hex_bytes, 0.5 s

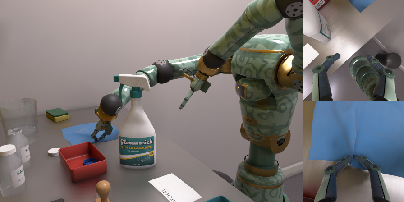R -189 394 873, -35 85 40, 75 1 66, 3, tips 0 -8 97, 0 6 97. L 99 248 808, -48 86 16, 31 0 95, 46, tips 0 29 97, 0 -28 96. Camera 405, 0 28 96, 100 1 0

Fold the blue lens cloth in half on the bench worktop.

7FD8047FA800800800FE48008427FE8007A57F77FC7FF7FC80080080070A800800800800800800
